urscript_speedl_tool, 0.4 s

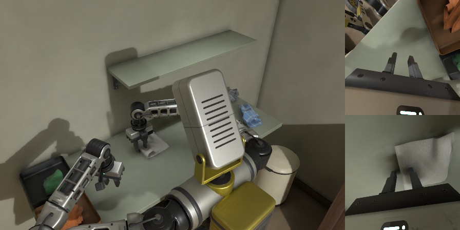R -145 896 941, 0 100 0, 79 0 61, 34. L -221 815 672, 4 98 20, -98 0 21, 31. Base. Camera 917, 0 60 80, 100 0 0

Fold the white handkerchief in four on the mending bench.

speedl(in_tool([0.004, 0.003, 0.016, 0.00, 0.00, 0.00]), a=5) # right
rq_move(176) # right
speedl(in_tool([0.000, 0.000, 0.000, 0.00, 0.00, 0.00]), a=5) # left
rq_move(183) # left
set_base([0.000, 0.000, 0.000])
